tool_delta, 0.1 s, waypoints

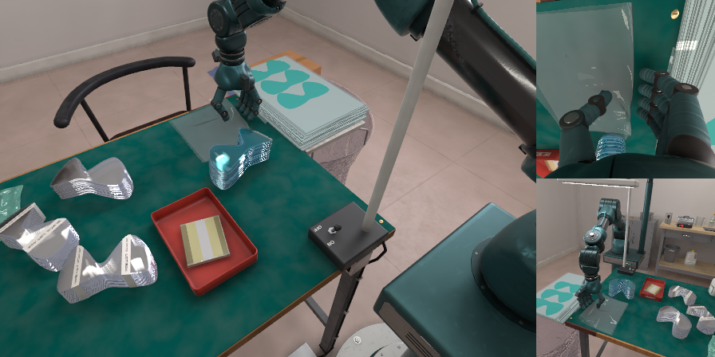R -92 527 762, -3 100 -2, 85 3 53, 38, tips 0 -30 145, 35 26 147, 12 26 147, -12 26 147, -35 25 147. Camera 559, 0 72 70, 100 1 0

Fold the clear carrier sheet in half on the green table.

R500500512500500500488t500507498i500497499m500499499r500498499l500499500
